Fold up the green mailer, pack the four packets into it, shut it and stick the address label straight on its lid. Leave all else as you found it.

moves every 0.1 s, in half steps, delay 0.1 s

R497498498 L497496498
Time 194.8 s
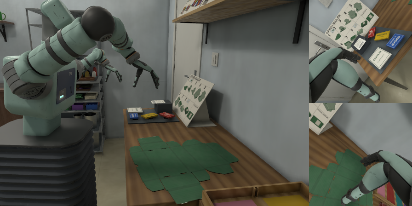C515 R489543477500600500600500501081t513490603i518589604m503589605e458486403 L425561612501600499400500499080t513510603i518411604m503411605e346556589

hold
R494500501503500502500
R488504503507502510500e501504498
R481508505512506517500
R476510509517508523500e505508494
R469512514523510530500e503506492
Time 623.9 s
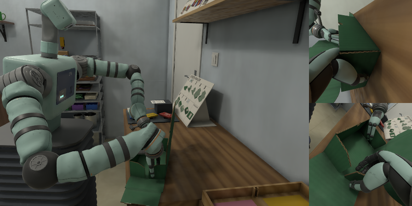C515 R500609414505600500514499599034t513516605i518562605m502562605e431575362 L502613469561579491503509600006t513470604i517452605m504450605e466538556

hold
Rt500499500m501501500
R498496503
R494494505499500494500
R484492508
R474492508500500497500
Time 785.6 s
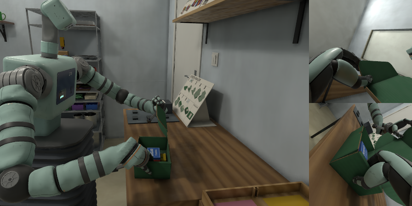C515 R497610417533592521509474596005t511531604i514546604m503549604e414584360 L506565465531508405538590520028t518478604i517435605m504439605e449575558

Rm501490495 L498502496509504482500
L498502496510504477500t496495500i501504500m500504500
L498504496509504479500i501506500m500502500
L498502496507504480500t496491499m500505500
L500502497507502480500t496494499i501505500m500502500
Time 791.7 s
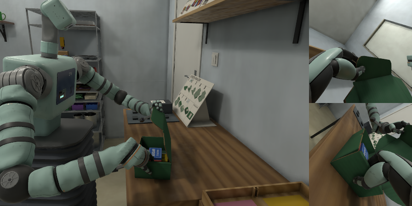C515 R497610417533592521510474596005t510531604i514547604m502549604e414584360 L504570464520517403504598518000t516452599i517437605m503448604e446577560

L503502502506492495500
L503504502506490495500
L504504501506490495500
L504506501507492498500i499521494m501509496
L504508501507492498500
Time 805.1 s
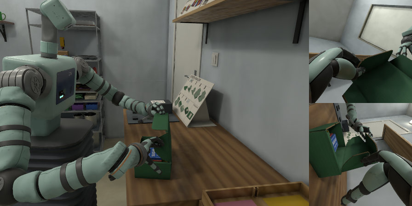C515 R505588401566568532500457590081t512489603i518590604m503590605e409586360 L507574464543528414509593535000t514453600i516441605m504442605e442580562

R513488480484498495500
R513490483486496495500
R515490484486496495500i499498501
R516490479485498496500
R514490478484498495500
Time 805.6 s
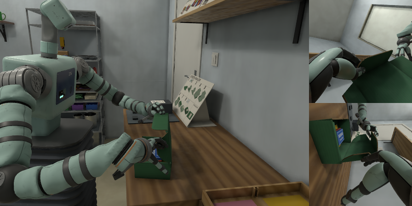C515 R510585395568569524495471596081t512489603i518591604m503590605e413581357 L507574464543528414509593535000t514453600i516441605m504442605e442580562

R508492489490498497500
Ri500499500
R500498500
hold
hold
hold
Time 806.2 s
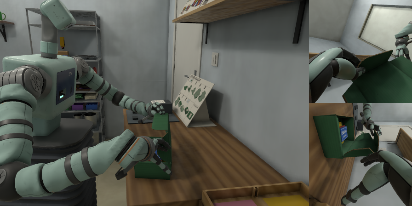C515 R511584393569569522494475597081t512489603i518589604m503590605e415580357 L507574464543528414509593535000t514453600i516441605m504442605e442580562

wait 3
Lt500482488i501510498m501518492
L503502500500496507500t499491495i500505499m500510496
L506498499496494515500t500501500i499500500m499500500
L506496499494494518500i500499500m499499500
L506492499492494517500t500502500i500499500m500499500
L504490501493494515500t500503500i500499500m501499500
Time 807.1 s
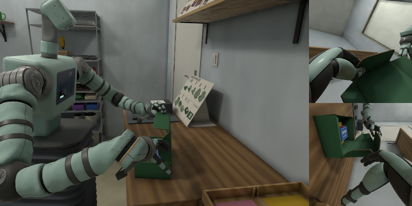C515 R511585393569569522494475597081t512489603i518589604m503590605e414580357 L508573464543528414497595530003t514454600i516438605m503440605e441582562

L502488501493494515500t500504501i500498500m500498500
L502488501490492520500t499519503i501492500m500491500
L502488504489490522500t499529504i502485500m500485500
L499490504487488523500t499532503i502480499m500483500
L498488506487488523500t499524501i501486499m500490499
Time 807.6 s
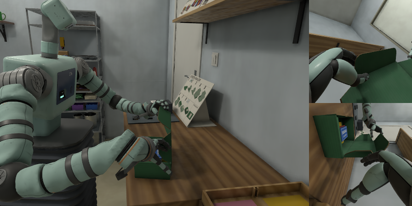C515 R511585393569569522494475597081t512489603i518589604m503590605e414580356 L509571464544529415477595520043t513480604i518422605m504426606e436586560

L499488504487488523500t500514500i500497500m500497500
L499490504489488522500i500504501m500502500
L498492516490488520500i500506501m500504500
L497492528492488517500i500506500m500504500
L496492535493488515500t500501500i500505500
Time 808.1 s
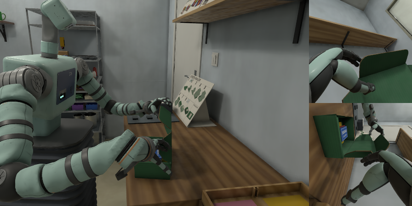C515 R511585393569569522494475597081t512489603i518589604m503590605e414580356 L510569468548530417457590508057t513494604i518422606m504425605e429593557

L496494535495486516500i500504500
L495496534493486520500i500503500
L494498531490486523500
L496500532490486523500
L495500534490486523500i500501500
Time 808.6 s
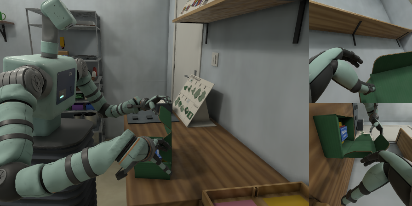C515 R511585393569569522494475597081t512489603i518589604m503590605e414580356 L509569477552534421440580495055t513494604i518426605m504427605e420599554

L493498532489484524500
L493500530487484523500
L496504525487484523500
L503508520487484523500
L505512516487484523500e485510463
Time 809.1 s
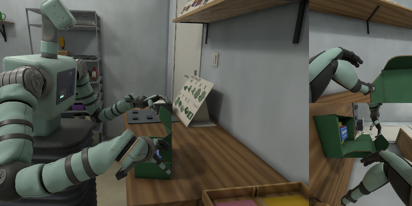C515 R511585393569569522494475597081t512489603i518589604m503590605e414580356 L509570484555537425425562477055t513494604i518427605m504427605e412604544

L505512516489484524500e491506473
L504512518489482524500e495504474
L503514515487482523500e497504475
L503512515487482523500e501502478
L506510515487484523500e507500480
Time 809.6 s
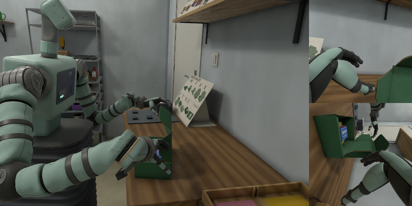C515 R511585393569569522494475597081t512489603i518589604m503590605e414580357 L510575489557542430418538456055t513494604i518427605m504427605e410605538

L508510509487484523500e513498480
L510510503486484522500e517498478
L513508503487484520500e519496479
L514508501487484520500e520494480
L513510503487484520500e521492483
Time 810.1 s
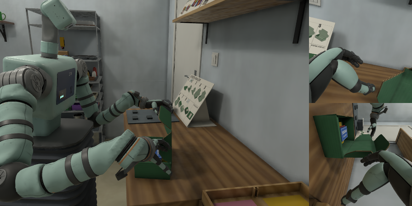C515 R511585393569569522494475597081t512489603i518589604m503590605e414580357 L514579490558545432420517442055t513494604i518427605m504427605e414604533

L512510501488486519500e521494486
L512508494492490514500e523494487
L513504487494494508500e521492489
L515502484495494506500e521490489
L513502483495496506500
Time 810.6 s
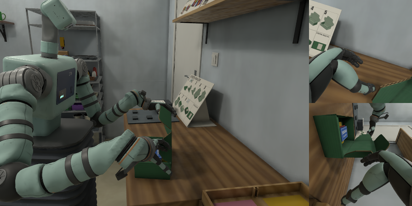C515 R511585393569569522494475597081t512489603i518589604m503590605e414580357 L518581487559546434425502434055t513494604i518427605m504427605e419603529

L507500490e514496495
hold
hold
hold
hold
hold
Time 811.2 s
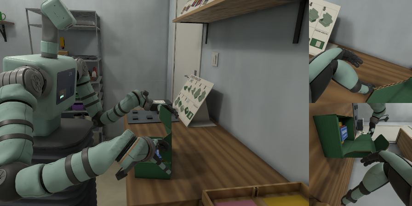C515 R511585393569569522494475597081t512489603i518589604m503590605e414580357 L519582486559547434425500434055t513494604i518427605m504427605e421602528

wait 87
R495496506 L497496500t500499500i500501500m500501500e505498506
R493496510 L496496499e506496512
R491496508 L494494498t500491500i500506500m500503500e507496513
R491496508503500500500 L494494498t501479498i500513499m500507499e507496513
R493496510 L494496498t502467493i500521497m500512498e507498513
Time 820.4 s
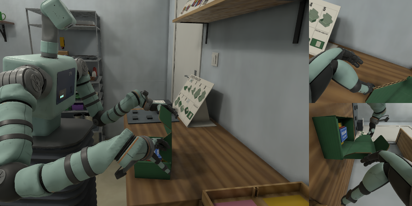C515 R510585394569569522494475597081t512489603i518589604m503590605e413580357 L519581485559547434425501434048t513490605i518431605m504429605e422601531

R494496508 L494496498t500504500i500498500m500502500e509496517
R494498508504500501500 L492496497500510500500i500492501e515492539
R493500512510502503500 L492494494500520500500e522484560
R492502514510502503500 L492496494500526500500
R490502513510502503500 L494498495500526500500m500499500
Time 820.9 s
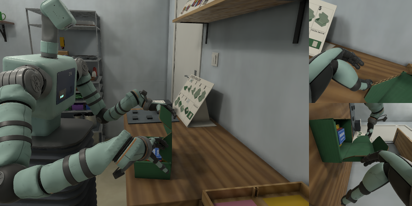C515 R508585397568568525496469595081t512489603i518589604m503590605e412582358 L517581483552547429419501441043t513488604i518433605m504432605e426599542

R493500510510502503500 L495496494500524500500
R496498509510502503500 L496496492497524500500
R494500511509502502500 L498496493497524500500
R493500510509502502500 L498496493500524500500
R491500508509502502500 L496496492500524500500
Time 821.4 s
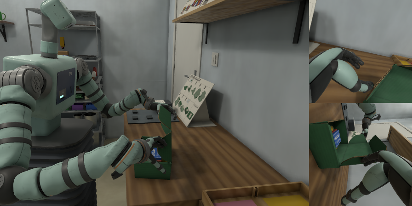C515 R507586400567567531499459591081t512489603i518588604m503590605e410585360 L516581480533546418407500463045t513489604i518432606m504432605e430594552

R491500508508500503500 L496498492500522500500
R493500510508500503500 L497498490500524500500
R494500511510502503500 L497498488500524500500
R494500511510502503500i501500499 L497498488500524500500
R494500508509502502500i501500500 L497496488500524500500e531462529
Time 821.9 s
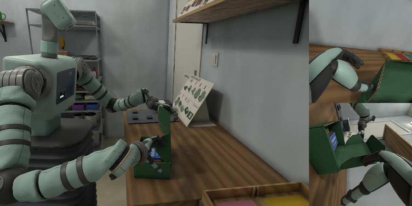C515 R506587402566567535501452588081t512489603i518587604m503590605e408587362 L515581477515547413402500483045t513489604i518432606m504432605e436587559

R496502509509502502500i500499500 L498496489500524500500t500502500
R496502509509500502500i500498501 L497496488500526500500
R496500509509500502500i500497501 L498496486500526500500
R497500510506500502500i500497501 L499498484500526500500
R497500510506500502500i500497501 L499498484500528500500
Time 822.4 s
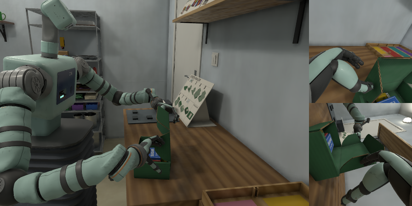C515 R505588404565565540503445583081t512490603i517583605m503590605e407589364 L515581473494547412400500507046t512490604i518432606m504432605e444577564

R497500508509500502500i501497501 L498496486500528500500
R497500508509500502500 L498496486500526500500
R496500509506500502500i501500500 L498496486500524500500t502500501
L497496490500516500500
R498498503i500502499
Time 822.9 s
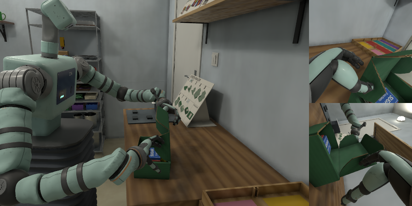C515 R504589406563563545504440580081t512490603i518579606m503589605e407591365 L514581469472547416405500531047t512492605i518432606m504432605e449572561

Lt502498500
Rm501501500
Lt503497500
Ri500501500
Lt503497500
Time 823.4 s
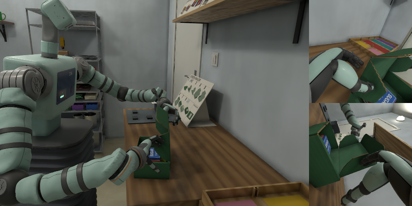C515 R504589406563563544504440580081t513490603i518580606m503589606e407591365 L514581469472547416405500532047t512491605i518432606m504432605e449572561

Ri500499500m502501499
Lt502497499
Ri500502500
Ri500506500
Ri500507499
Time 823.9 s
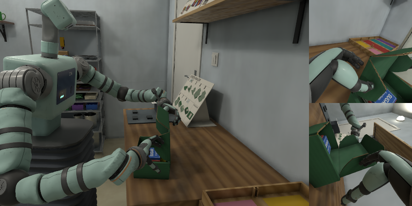C515 R504589406563563544504440580081t513490603i517580606m504589605e407591365 L514581469472547416405500532045t513489604i518432606m504432605e449572561

Ri500509498m500501500
Ri501509497
Ri501509497m499500501
Ri501507497
Lt501500501
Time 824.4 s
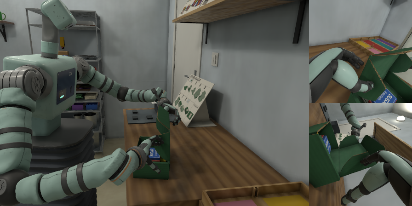C515 R504589406563563544504440580081t513490603i518588605m504590605e407591365 L514581469472547416405500532044t513489604i518432606m504432605e449572561

hold
Ri501506498
R496498502501500498500 L496496499500500497500t501501500
R493498502 L492496497499500494500
R492498504 L490498497499500492500
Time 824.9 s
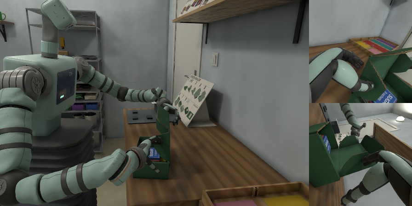C515 R504589406564563545504439579081t512489603i518591603m504590606e406591366 L514581468473547416405502532045t513490605i518432606m504432605e449573561

R492500504500500497500i500503499 L490498497499500492500
R491502506i500502499 L487500500500500487500
R489506504498500496500i500501500 L483502502499500482500t500499500
R488508503499500494500i501500500 L482502501499498482500
R488508503499500494500i501499500 L483502499499500479500
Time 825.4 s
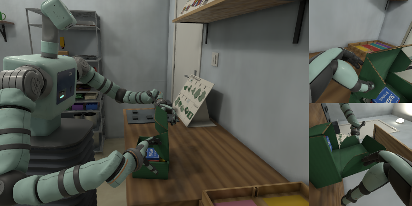C515 R502591407566561545502439579081t512489603i517592603m504590606e403593367 L511582468480550416406515531045t513490604i518432606m504432605e445576563

R486510502499500494500i501499500 L482502501498500476500
R484512501500500493500i501500500 L479504501499500474500
R484512501499500492500 L477506500498500473500
R484512501498500493500 L477508500498500473500t500501500
R488514503499500494500 L480508500498500473500
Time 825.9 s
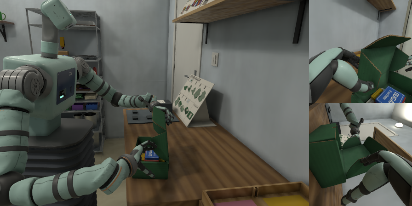C515 R498595407570556544498440580081t512489603i518588605m504590606e398596370 L506584469492553415413538531046t513490604i518431606m504432605e438583563

R489516502500500493500 L482508501499500472500
R490516500500500493500i500503499 L483510499499500472500
R492516501499500494500i500502499 L483512499499500474500t500499500
R493516502498500493500i500501500 L483512499498500476500
R493514502498500493500m500500499 L483510499499500474500
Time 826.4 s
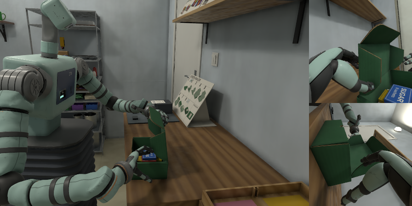C515 R496600407573552544494440580081t512490603i518590604m503589606e395599375 L503587469506552415425559531047t513491604i518430606m504432605e430589563

R493514502499500494500 L484510501499500474500
R495512504499500494500 L487510500498500476500i500503499
R496506502 L490506500498500486500t500499500
Li500501500
Li500499500
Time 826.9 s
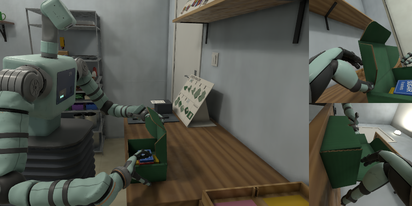C515 R495602407575549544492441580081t512490603i518590604m503589605e394600377 L500590469514550414435570530045t513490604i518432605m504432605e424594559

R499498502
hold
hold
L498496499
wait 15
Lt500500501
hold
hold
hold
Lt500501499i500501500
Lt500497499i500503500m500501500
Lt501493499i500506500m500503500
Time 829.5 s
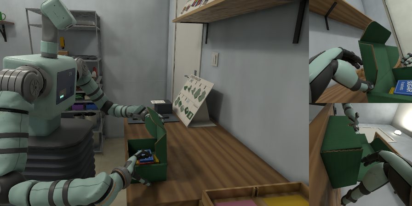C515 R495603407575549544492441580081t512490603i518590604m503590605e394600377 L500590469514550414435570530045t512490605i518432605m504432605e425594559

Lt501492499i500507500m500504500
Lt501495500i500504500m500502500
Lt500499500i500499500m500499500
Lt500499500i500501500m500502500
Lt500503500i500497500m500499500
Lt500506500i500495500m500497500
hold
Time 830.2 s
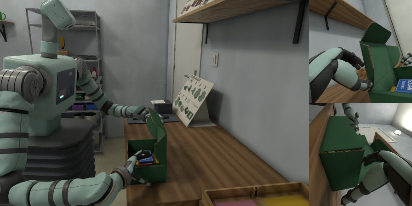C515 R495603407575549544492441580081t512490603i518590604m503590605e394600377 L500590469514550414435570530038t513486604i518436605m504435605e425594559

Lt500503500
hold
hold
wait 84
R499498502492496507500 L497494513
R498500503483492512500 L496490525
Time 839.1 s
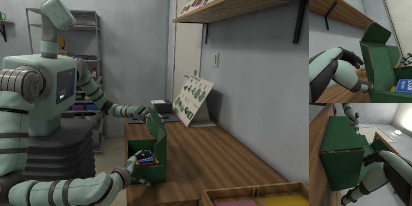C515 R495603407574550544492441581081t512490603i518590604m503590605e395599375 L500590469514550414435570530046t513490604i518431605m504431605e424594560

R496500505480490513500 L498488529
R496500505479490514500 L501488528500502497500
R499498504481490515500 L508482526501500488500
R499498504481490515500 L514474521500498480500
R496500505481490515500 L517470521501498476500
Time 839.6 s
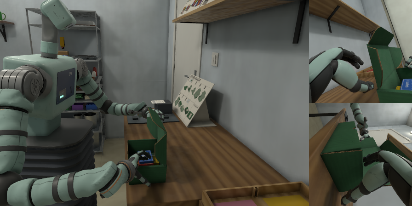C515 R495604408562568539491456589081t512490603i518590604m503590605e400593366 L502586476517549415440574530046t513490604i518431605m504431605e422594562

R496500505479490514500 L515470519500498477500
R495500506479490514500 L509480512498498486500
R497500508481490515500 L502490504499500494500
R498500506481490515500
R498498506482492514500
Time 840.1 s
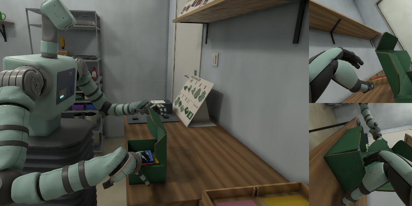C515 R494606409547583529487474596081t512490603i518590604m503590605e408585359 L505581479524546415450581530046t513490604i518431605m504431605e422595559

R498498503488494509500
hold
hold
hold
hold
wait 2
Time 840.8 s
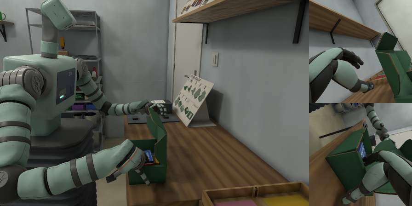C515 R494606410543587526486479597081t512490603i518590604m503590605e411582358 L505581479524546415450581530046t513490604i518431605m504431605e422595559

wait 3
Rt500508501i499493501m500495500 L502490507500500493500t500504500i500497500m500497500
Rt500509501i499492501m500494500 L509482512500498487500t500509500i500491500m500491500
Rt500508501i500492501m500494501 L510480513499498484500t500514500i500487500m500486500
Rt500506500i500494500m500494500 L512480514499500484500i500489500
Rt500506500i500494500m500494500 L513480513501500486500
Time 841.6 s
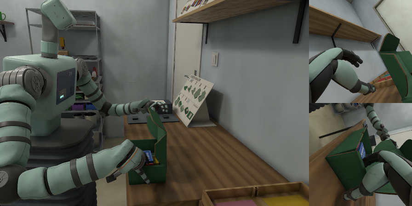C515 R494606410543587526486479597070t513499604i518580605m503583605e411582358 L508578482529543415459586530070t512502605i518419605m503419605e423596557

Rt500505500i500495500m500495500 L512478511501498486500
Rt500506500i500494500m500494500 L510478513499498484500
Rt500506500i500494500m500495500 L512478514499498484500
Rt500505500i500494500m500495500 L513478515499498484500
Rt500505500i500495500m500495500 L512480514499498484500
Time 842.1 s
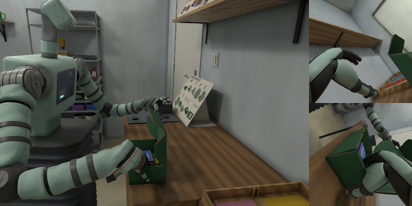C515 R494606410543587526486479597054t513507604i518572605m504575605e411582358 L512573485536540415470591530075t512504604i518417605m503417605e425596554

Rt500505500i500495500m500495500 L510482513501500486500
Ri500495500m500495500 L510482513501500486500
Rt500504500i500495500m500495500 L506488509
Rt500504500i500495500m500495500
Rt500504500i500495500m500495500 L497496500
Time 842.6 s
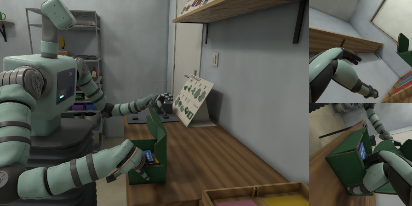C515 R494606410543587526486479597041t513513604i518564605m504568605e411582358 L515570488540536416480593530075t512504604i518417605m503417605e427596552

Rt500504500i500495500m500495500
Rt500504500i500495500m500495500
Rt500504500i500495500m500495500
Rt500504500i500495500m500495500
Rt500504500i500495500m500495500
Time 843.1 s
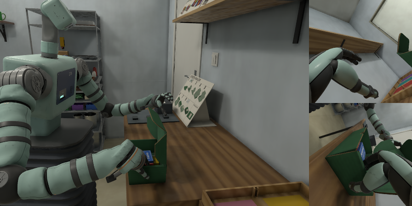C515 R494606410543587526486479597028t513518604i518557605m504560605e411582358 L514569488540536416479593530075t512504604i518417605m503417605e427596552

Rt500504500i500495500m500495500
Rt500504500i500495500m500495500
Rt500504500i500495500m500495500
Rt500504500i500495500m500495500
Rt500505500i500495500m500495500
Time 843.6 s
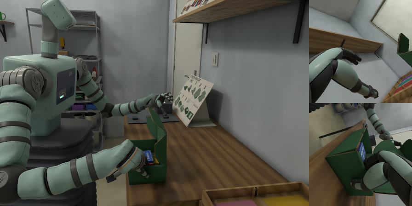C515 R494606410543587526486479597014t513524605i518549605m504552605e411582358 L514569488540536416479593530075t512504604i518417605m503417605e427596552

Rt500505500i500495500m500495500
Rt500505500i500494500m500495500
Rt500500499i500499500m500495500
R499496502t501508497i500494497m500498498
R502496511500502500500t502518494i499488494m500496497
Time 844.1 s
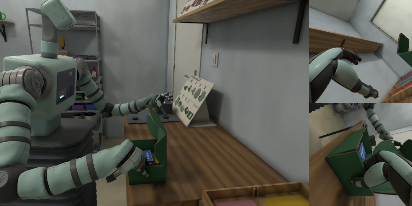C515 R494606410543587526486479597008t513526605i518546607m504547606e411582358 L514569488540536416479593530075t512504604i518417605m503417605e427596552

R505496519500506500500t503527489i499484491m500494496
R507496523500508500500t503525490
R507494523500508500500m500493496
R507496523500506500500
R507498523501506498500e508514519
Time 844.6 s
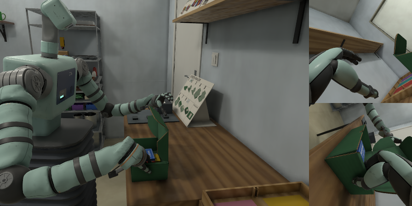C515 R496606415544587523492479597005t511529604i515544605m503547605e413584360 L514569488540536416479593530075t512504604i518417605m503417605e427596552

R506496522501506498500
R506494522500508500500
R506496522500508500500
R505496524500506500500
R505496524500506500500
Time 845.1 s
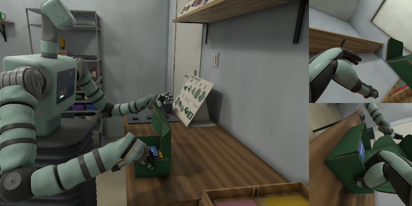C515 R498606420546587520497479598005t510529604i515544605m503548605e415587364 L514570488540536416479593530075t512504604i518417605m503417605e427596552

R506496522501508498500
R503494515
hold
hold
R497498500500500500500
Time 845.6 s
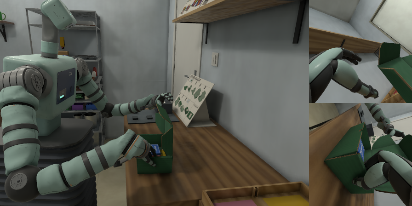C515 R500606424547587519501479598005t510529604i515544605m503548605e416588365 L514569488540536416479593530075t512504604i518417605m503417605e427596552

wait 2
R499494502t504514495i501491496m501496498
Rt500501500i500499500m500499500
R497494500t500499500i500501500m500501500
R497492500t500499500i500501500m500502500
R496484499500494497500t500499500i500502500
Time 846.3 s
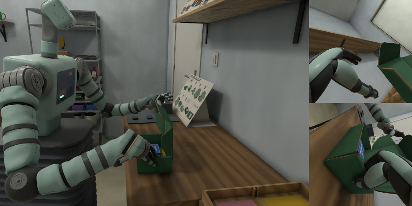C515 R500606424546587519501479598009t510527604i515546605m503549605e416587365 L514570488540536416479593530075t512504604i518417605m503417605e427596552

R494478495500488497500t500498500i499502500m500503500
R492476494501488496500t501492500i500511500m500508500
R492476491499488494500t502490500i501514500m500510501
R492474491500492493500t502493500i503513500m500508500
R492472491500496493500i503506500
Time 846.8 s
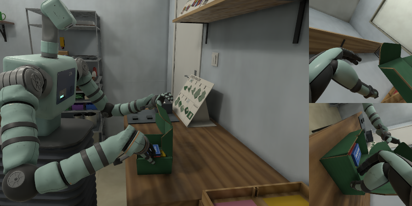C515 R498600422549584523490479597029t512518605i515560605m503559605e416584362 L514570488540536416479593530075t512504604i518417605m503417605e427596552

R493474490500496493500m500502500
R494476491502496491500t501500500
R496484495
R497492500
R499496502
